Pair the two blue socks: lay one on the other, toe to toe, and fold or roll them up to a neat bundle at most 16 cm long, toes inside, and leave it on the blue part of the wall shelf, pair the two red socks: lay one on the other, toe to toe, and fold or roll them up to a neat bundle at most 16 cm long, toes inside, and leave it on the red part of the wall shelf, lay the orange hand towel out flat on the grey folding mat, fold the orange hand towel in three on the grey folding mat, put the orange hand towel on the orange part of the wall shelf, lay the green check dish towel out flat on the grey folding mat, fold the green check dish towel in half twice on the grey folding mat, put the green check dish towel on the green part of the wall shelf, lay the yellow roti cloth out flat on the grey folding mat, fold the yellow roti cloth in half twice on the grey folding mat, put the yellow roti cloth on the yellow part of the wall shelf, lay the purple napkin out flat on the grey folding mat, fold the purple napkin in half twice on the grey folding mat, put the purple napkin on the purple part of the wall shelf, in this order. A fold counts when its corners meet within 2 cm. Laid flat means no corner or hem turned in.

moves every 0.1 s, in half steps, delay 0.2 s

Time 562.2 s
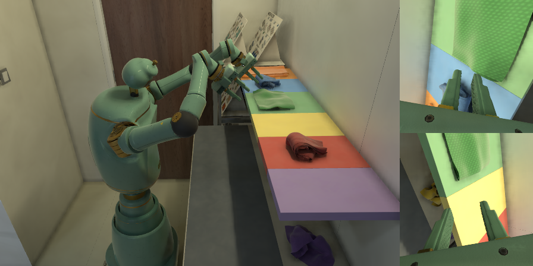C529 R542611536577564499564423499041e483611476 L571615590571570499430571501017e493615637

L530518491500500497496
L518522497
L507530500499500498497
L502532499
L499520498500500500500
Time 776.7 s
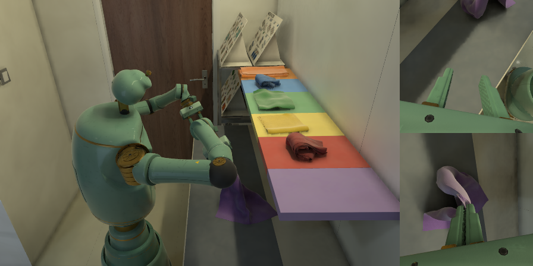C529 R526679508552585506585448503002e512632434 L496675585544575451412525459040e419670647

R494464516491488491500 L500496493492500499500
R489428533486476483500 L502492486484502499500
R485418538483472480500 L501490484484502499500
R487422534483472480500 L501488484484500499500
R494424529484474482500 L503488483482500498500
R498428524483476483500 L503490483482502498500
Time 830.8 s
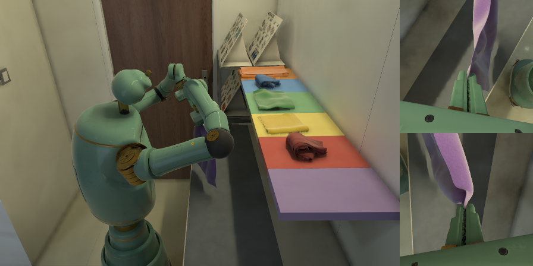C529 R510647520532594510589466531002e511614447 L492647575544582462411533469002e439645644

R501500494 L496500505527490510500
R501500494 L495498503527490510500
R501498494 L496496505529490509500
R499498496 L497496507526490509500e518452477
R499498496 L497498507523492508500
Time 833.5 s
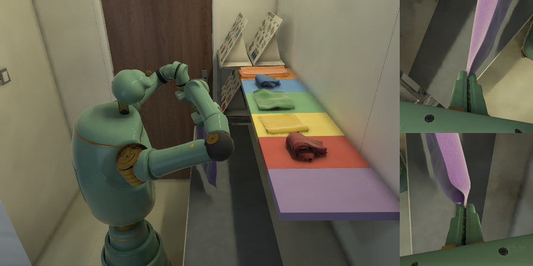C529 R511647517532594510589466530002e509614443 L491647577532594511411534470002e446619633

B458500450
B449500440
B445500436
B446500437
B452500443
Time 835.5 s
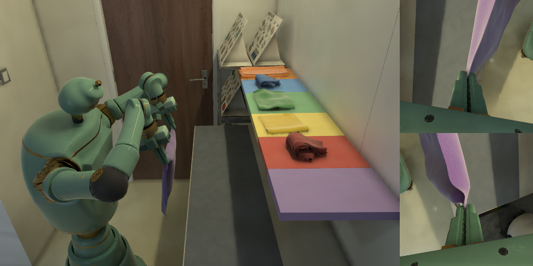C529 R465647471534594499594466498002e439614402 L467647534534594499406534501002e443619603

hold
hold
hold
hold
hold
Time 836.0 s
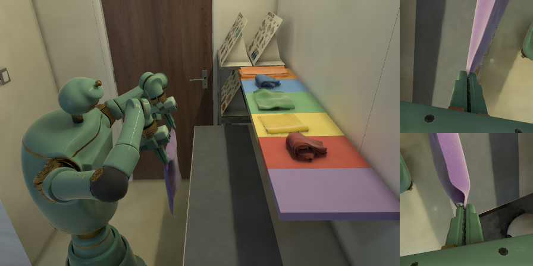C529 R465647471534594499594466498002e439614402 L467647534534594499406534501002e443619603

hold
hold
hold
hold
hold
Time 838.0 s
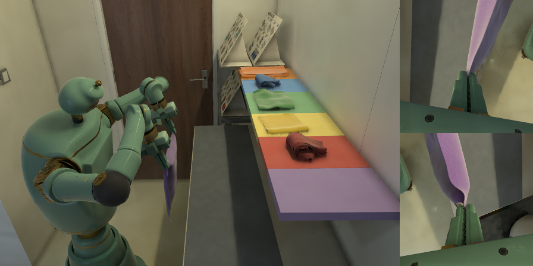C529 R465655471534594499594466498002e441620401 L467655535534594499406534501002e444625604

R497546500 L497544502e506540505
R497540502 L497540502
R497524502 L498524501
hold
hold
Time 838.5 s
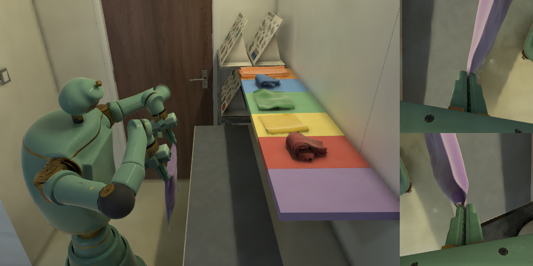C529 R464667471534594499594466498002e443627400 L466667535534594499406534501002e446634605

hold
hold
hold
R499500498
hold
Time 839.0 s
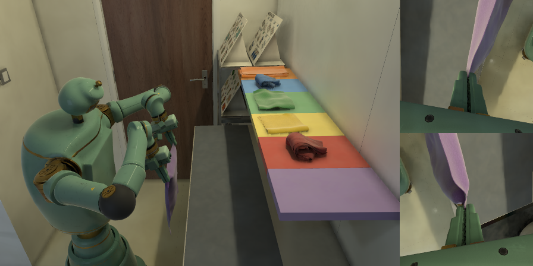C529 R464667471534594499594466498002e443628400 L466667535534594499406534501002e446634605

hold
hold
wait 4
B503500500
B507500499
B510500499
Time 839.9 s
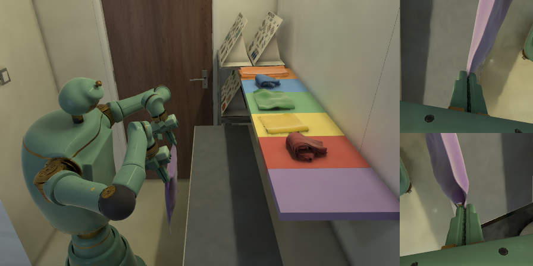C529 R465667471535594499594465498002e443628400 L467667535534594499406534501002e446634605

B514500500
B517500500
L500500500 B519500500
B521500499
B523500499
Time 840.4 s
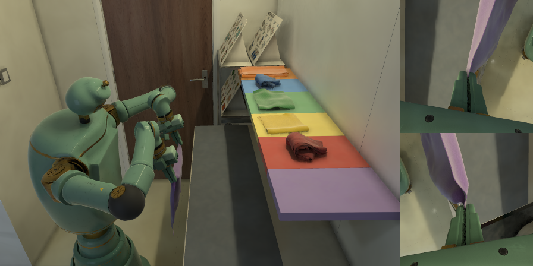C529 R473668471535594499594465498002e451628400 L475667535534594499406534501002e455634605

B525500500
B525500499
B525500499
B524500500
B523500500
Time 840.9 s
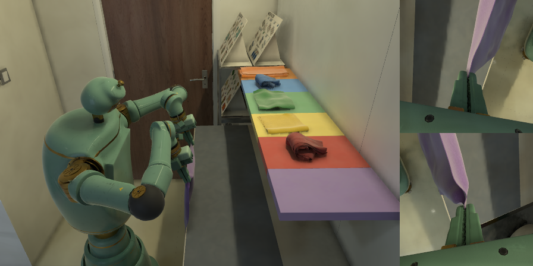C529 R486668470534594499594466498002e464628399 L489667534534594499406534502002e468634604

B522500499
B520500499
B518500500
B515500500
B511500499
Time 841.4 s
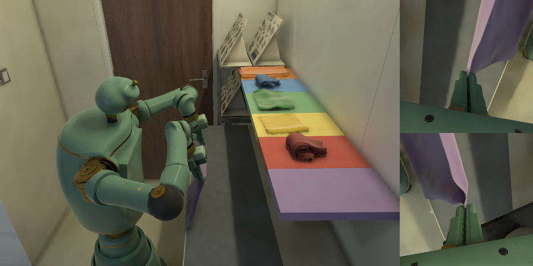C529 R499668470534594499594466498002e476628399 L501667534534594499406534502002e480634604

B508500499
B505500500
hold
hold
hold
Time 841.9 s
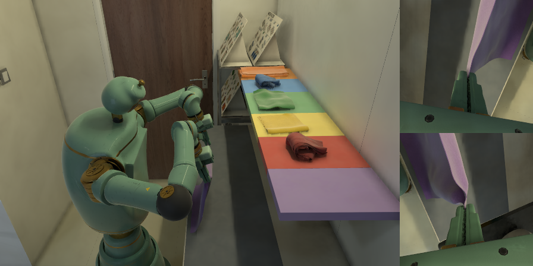C529 R502668469534594499594466498002e479628399 L504667534534594499406534502002e484634604

hold
hold
hold
hold
hold
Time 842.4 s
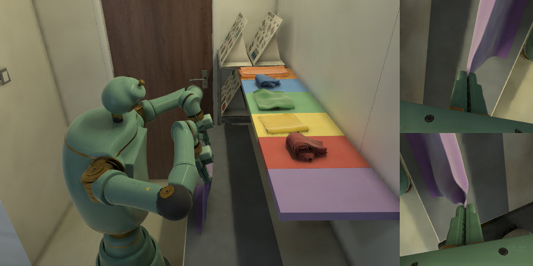C529 R502668470534594499594465498002e479628399 L504667534534594499406534502002e484634604

hold
hold
hold
hold
R510510500 L510510500
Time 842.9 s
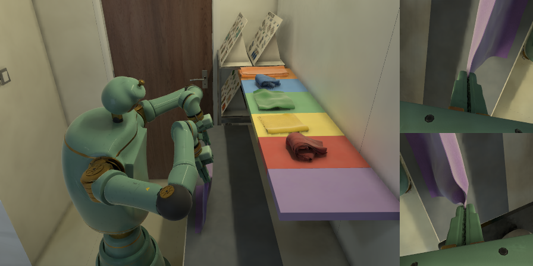C529 R502668470535594499594465498002e479628399 L504667534534594499406534502002e484634604

R522520499 L520520500
R529524499 L524526502
R529526499 L528526505
R530526498 L530528503
R530528498 L530532501
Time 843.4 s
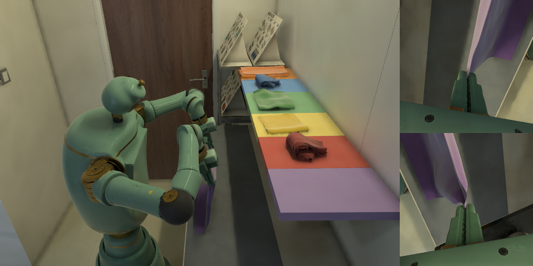C529 R507673469534594499594466497002e481633399 L510672534534594499406534502002e485640604

R531530495 L532534499
R531532495 L532534499500498500500
R531536495500500500500 L529534499
R534540496 L529536499501500502500e502544489
R535540497500500503500 L532538499
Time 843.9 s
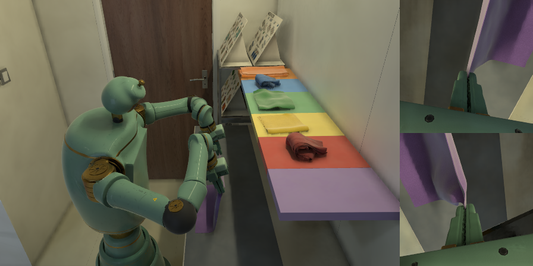C529 R516682469534594499594466498002e482643400 L518682534533594499406533501002e486650602

R536538499501500504500e507540513 L533542498501500504500
R536538499501500504500 L534540500501500504500
R536540499499500506500 L536538502501500504500
R536540499 L536538502501500504500
R536540499501500504500 L536540502501500504500
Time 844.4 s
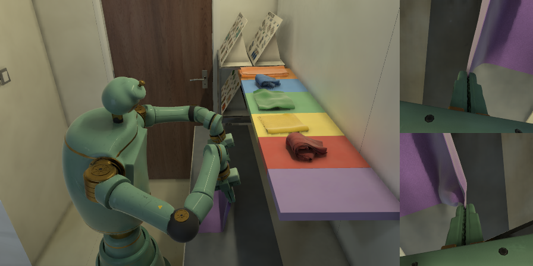C529 R527694468529596499596471498002e484653403 L528693534529596500404529501002e486661598

R538540498500500507500 L536540502501500504500
R538540498500500507500 L537542500499500506500
R535540497500500507500 L538540502499500508500
R535538497500500510500 L537536500500500510500
R535536497500500510500 L534534500503500510500
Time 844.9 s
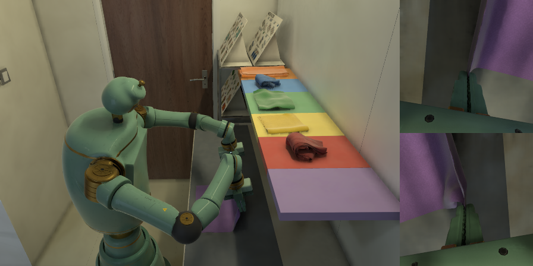C529 R537705468522598500598478498002e485660409 L538705534521598499402521501002e487668592

R535534497500502510500 L532536499503500510500
R535534497500502510500 L533534498500500510500
R536532496499500508500 L534532500500498510500
R534530496500500510500 L534530500500498510500
R529528496501500512500 L534526500500500510500
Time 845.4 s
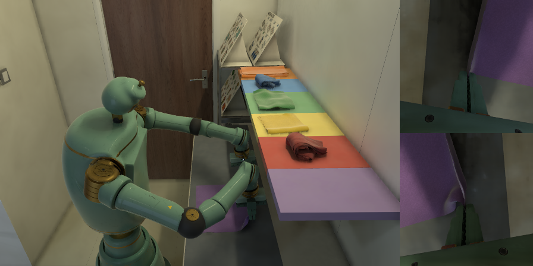C529 R547716468511599499599489498002e488664419 L548715533510599500401510501002e489671582

R529524496500500510500 L533522501501500512500
R531522495500500510500 L530520501503500510500
R531518495498502511500 L530518501501500509500
R526514496499502508500 L527514503501500509500
R515506497498500504500 L515508504
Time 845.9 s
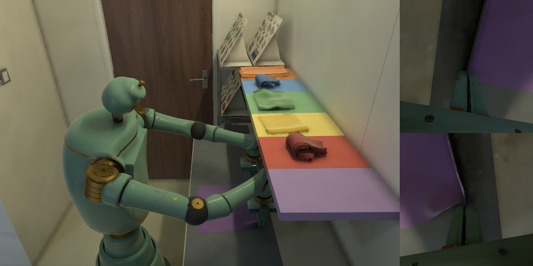C529 R556723467498600500600502498002e492664434 L557723533497600499400497501002e493668567

hold
hold
hold
R500490497 L502500503
R502478499
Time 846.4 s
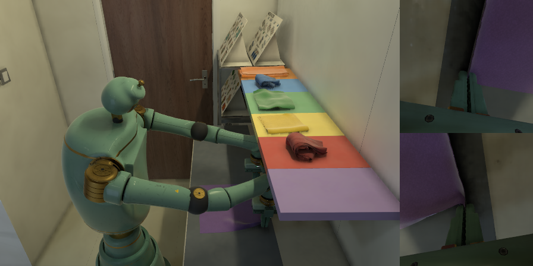C529 R557723467497600500600503498002e492663440 L558723533496600500400496501002e494666562

R501470502
R500470503500500500515 L501500504500500500515
R501480502500500500507 L502500503500500500507
R506492501 L507500500502500499511
R506496501500500500504 L509496499502500499500
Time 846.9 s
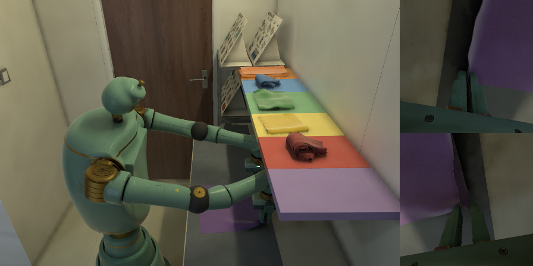C529 R557718468497600500600503498008e493661439 L559724533496600500400496501009e494665561

R504496502500500500515 L507494500500500500508
R504496502 L507496500
R504498499500500500508 L509500499500500500507
R505498494 L510500497e499468447
R505496489500500500506 L507498500502500499507e497462441
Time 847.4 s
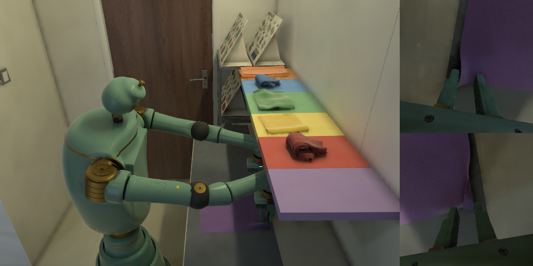C529 R559718468497600500600503498031e493659443 L561724533496600500400496501030e494661555

R502494489
R501494492
hold
hold
R499498498
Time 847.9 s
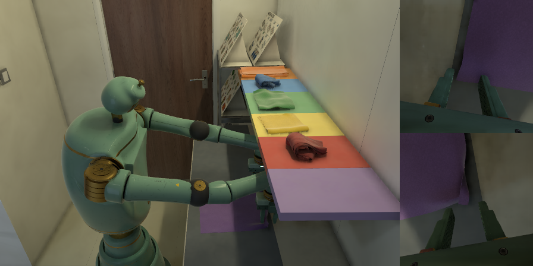C529 R560717466497600500600503498037e493658443 L563724533496600501400496501037e494657547

hold
hold
R495500503500500493500 L499498498499500498500e501526539
R488500504499500486500 L497494500498500494500
R484500504500502483500 L495490503499500491500
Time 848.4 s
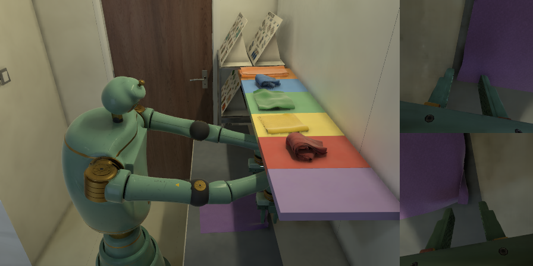C529 R559717466500600499600500498037e493659440 L563723533497600500400497502037e494659550

R485500506502502482500 L493488500499500491500
R488504504500500480500 L493488497499500491500
R491508504500500480505 L493488497499500491505
R495512503500500480500 L493486500500500493500
R500518503500500483500 L491484501501500494500e494514519
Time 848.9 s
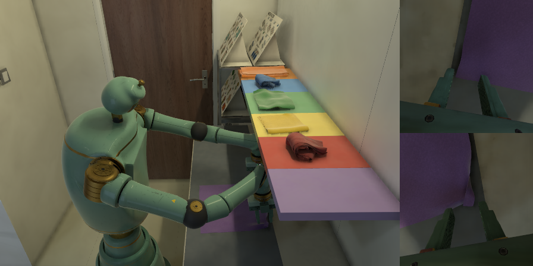C529 R557718467518598499598482498041e489665424 L561720533506600500400506501037e493668565

R501522502500500483500 L492484499499500496500
R501522502501500484500 L494486499499500496505
R510514500500500490500 L496492501500500497497
R519506499500500493500
R528500497
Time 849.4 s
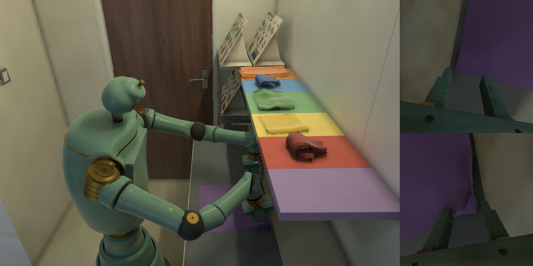C529 R558723467532595499595468497042e486670420 L560717533510599500401510501040e492670570

R531498495499500496500
R526496496
R521496495499500496500
R521498495501500494500
R518498494
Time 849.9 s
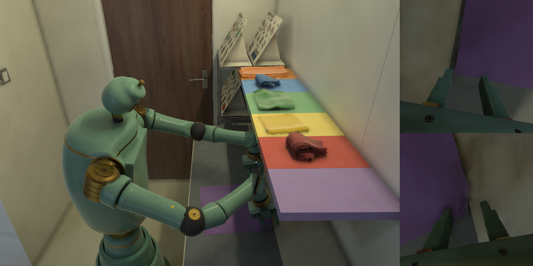C529 R566723466536593499593464498042e488669424 L560717533510599500401510501040e492670570

R516498496500500497500
R515498497499500496500
R509498499
R502498499
hold
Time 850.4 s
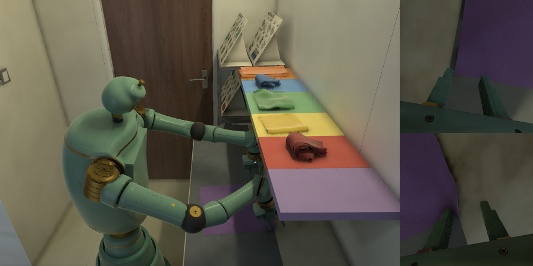C529 R570723465538593499592462498042e489669426 L560717533510599500401510501040e492670570

hold
R504490502500500497500
R510482503501500494500
R516484501500500493500
R520490500500500493500
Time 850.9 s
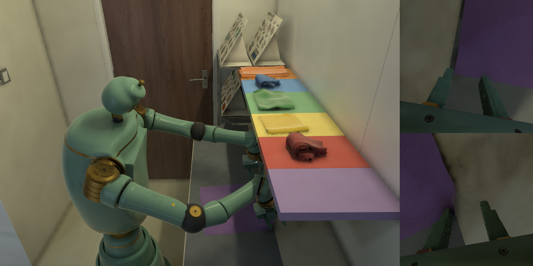C529 R571721465540592499592460498042e489668426 L560717533510599500401510501040e492670570

R513486501500500497500 L500498500
R501478502501500502500
R494476502500500503500
R490478500499500506500
R486482501500500507500
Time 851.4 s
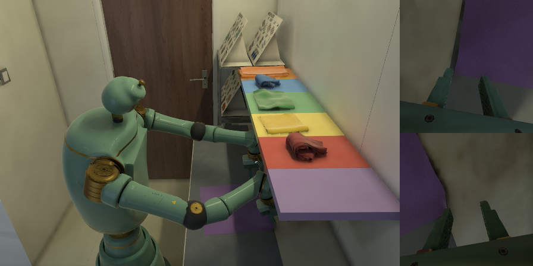C529 R573716466541591499591459498042e490666427 L560717533510599500401510501040e492670570

R480486500500500507500
R474490499500500507500
R474494501499500506500
R484498502
R493500500500500503500
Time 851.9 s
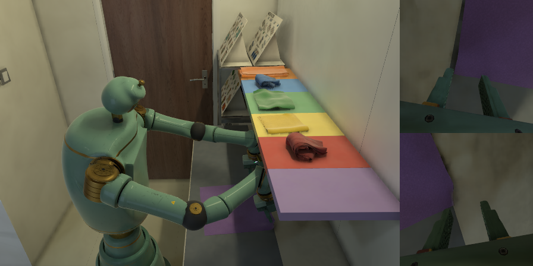C529 R568713466536593499593464498042e489665424 L560717533510599500401510501040e492670570

hold
hold
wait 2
R500498500
R501498502
hold
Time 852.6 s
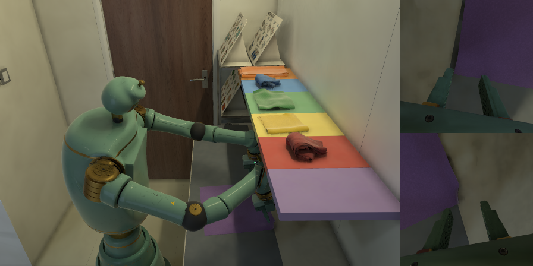C529 R567714466534594499594466498042e489665424 L560717533510599500401510501040e492670570

hold
hold
R486502501501500509500 L495500496498500501500
R475508503500500517505 L491504494500500503500
R471512504499500523500 L491506494501500504500
R466514504500500524500 L490508493499500506500
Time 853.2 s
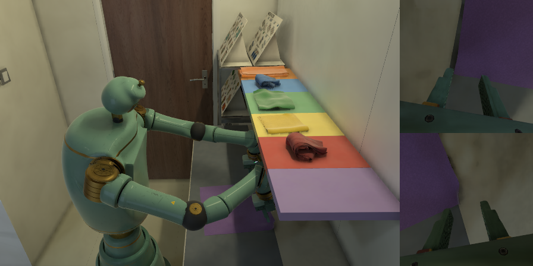C529 R565714466530595499595470498042e490665425 L559717533509600499400509501040e492670570

R466516504500500524500 L490510493499500506500
R467520502502500523505 L488514494500500507500
R470524502501500519500 L488516497500500507500
R474528501499500513500 L489518495500500507500
R484528502499500508500 L492520496
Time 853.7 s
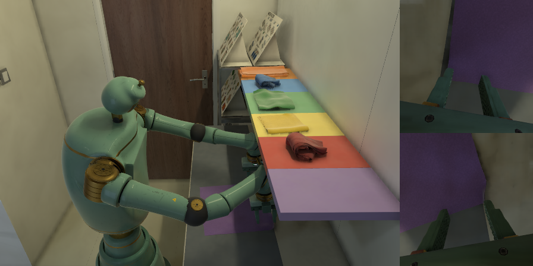C529 R557719467509600500600491497052e490665429 L557721531503600499400503501040e492671567

R493522500499500506500 L496520498500500503500
R497512502 L497512500
hold
hold
hold
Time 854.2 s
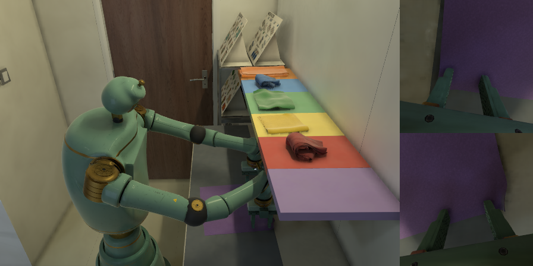C529 R554725467502600499600498498052e490667431 L555725530500600499400500501040e491672565

R499500498
R499502498 L498500501
R498502501 L498502501
R498502501 L500504500
R498504501 L500504500
R500504500 L499504498
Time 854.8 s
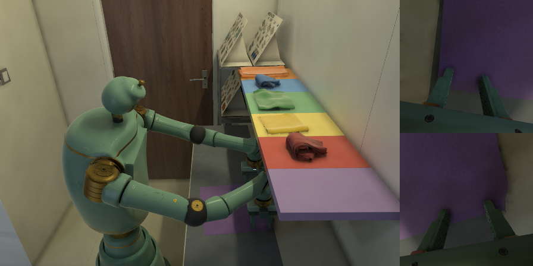C529 R554726467503600499600497498052e490668431 L555726530500600499400500501040e491673565

R500504500501500502506
R502504499 L498504501
R504504499500500500505
R506502501
R506502501499500498505 L500504500
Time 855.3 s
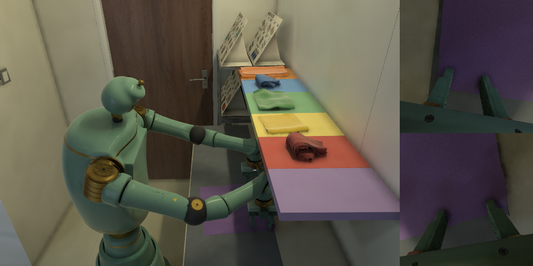C529 R554726467501600500600499498064e490667433 L555726530500600499400500501039e491673565

R507502500
R507504500502500499505
R507504500
R506502498499500498505
R507502500
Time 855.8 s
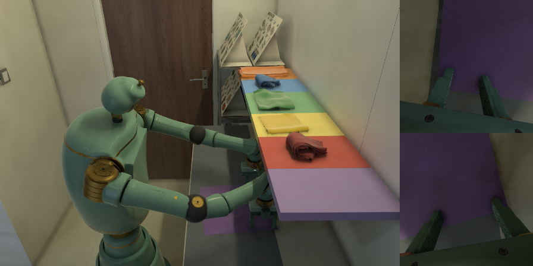C529 R556726467501600500600499497074e491667435 L555726530500600499400500501039e491672565

R506504501500500500505
R507504500
R507502500
hold
R503504500500500500500
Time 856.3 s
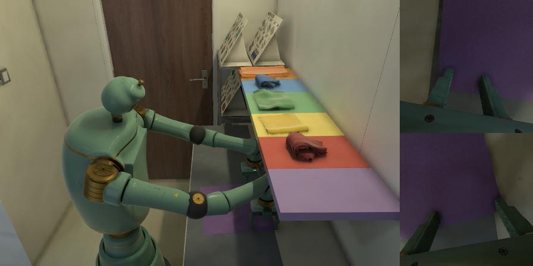C529 R557726467500600500600500497084e491665438 L555726530500600499400500501040e491672565

R502504499500500503500
R502504499500500503500
R500504500
hold
hold
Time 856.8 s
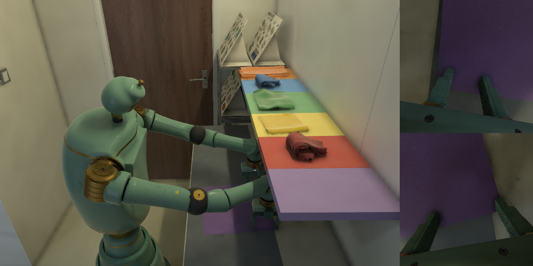C529 R558726467499600500600501497084e492665441 L555726530500600499400500501040e491672565

hold
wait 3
R496504501 L498504501
R491504501 L496504501500502500500
R488504501500502503500 L494502502
R486504501 L492502503500502500500
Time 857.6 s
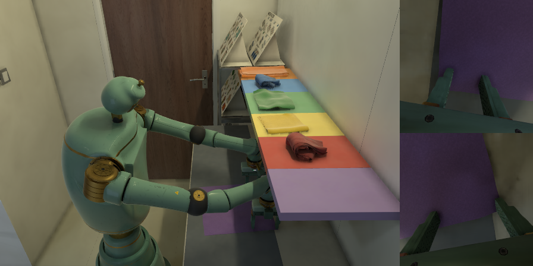C529 R557726467499600500600501497084e491665439 L555726530500600499400500502039e491673565

R486504501500502500500 L494504502500502500500
R484504499500504500500 L494504502500502500500
R484504499 L494502502500504500500
R487502502500502503500 L492502503
R486504501500502503500 L492502503500502500500
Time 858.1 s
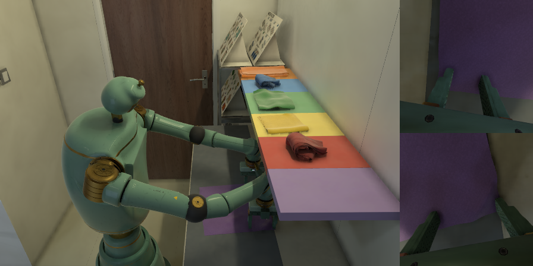C529 R554726468500600500600500495084e490667434 L554726530500600499400500505039e491674567

R486504501500502503500 L494504502500502500500
R486504501501504502500 L494504502500504500500
R486502501 L494502502
R486502501500502503500 L492502503500502500500
R487504502500502503500 L492504503500502500500
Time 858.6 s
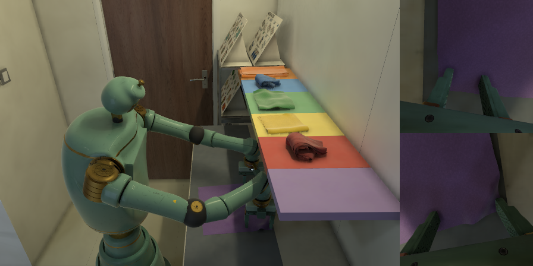C529 R551726468500600500600500492084e489669430 L552726531500600499400500507039e490675569

R486504501 L494504502500502500500
R486502501498502501500 L494502502500504500500
R490502500 L494502502
R493502500501502502500
hold
